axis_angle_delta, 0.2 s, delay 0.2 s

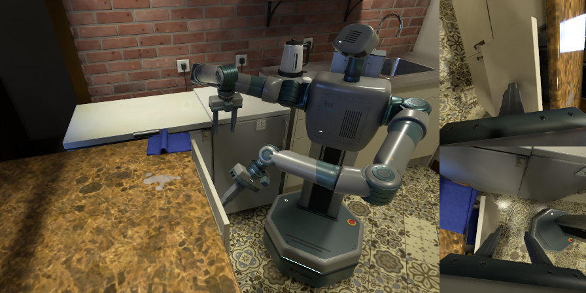R 355 -437 286, -10 -10 -99, -71 71 0, 64. L 622 -311 137, 48 -50 -72, 51 -50 69, 0. Camera 1246 28 859, -73 -40 -55, -47 88 -1

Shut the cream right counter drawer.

right position: 0.0 0.0 0.0
left position: 3.2 -3.2 0.1; rotation: -0.39 -0.92 0.00 2.0
